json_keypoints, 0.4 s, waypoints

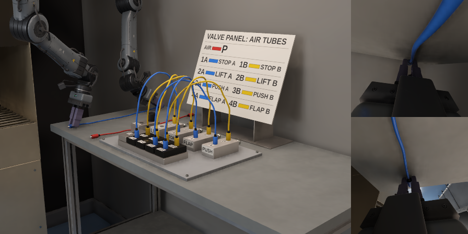R 41 49 16, -22 -28 -93, 79 -61 0, 13. L 313 404 18, 50 63 -60, -78 62 0, 14. Base. Camera 707 -1524 472, -16 95 -25, 99 16 -1
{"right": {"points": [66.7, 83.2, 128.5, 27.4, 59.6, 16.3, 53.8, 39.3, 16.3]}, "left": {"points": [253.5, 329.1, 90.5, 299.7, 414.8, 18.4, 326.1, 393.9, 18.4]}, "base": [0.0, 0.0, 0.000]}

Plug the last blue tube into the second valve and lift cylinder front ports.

{"right": {"points": [47.0, 18.0, 198.4, 37.8, 23.2, 78.5, 53.7, 10.6, 78.4]}, "left": {"points": [260.2, 317.5, 186.9, 282.4, 371.5, 81.6, 299.5, 361.0, 81.7]}, "base": [0.2, -0.2, 0.000]}
